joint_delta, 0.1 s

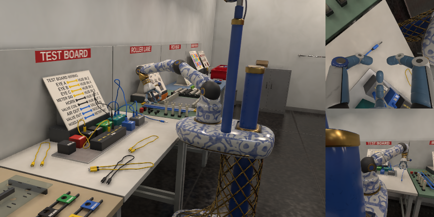R joints 47 69 48 51 -47 107 -121, 478 -279 134, -53 8 -84, -28 92 27, 35, tips 0 -26 133, 22 13 133, -22 13 133. Torso joints 588. Base. Camera -187 1570 597, 31 -92 -25, -94 -33 5

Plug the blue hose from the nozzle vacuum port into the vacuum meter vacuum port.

R506524486523496453509501t500501500i500500500m500500500 B500500500
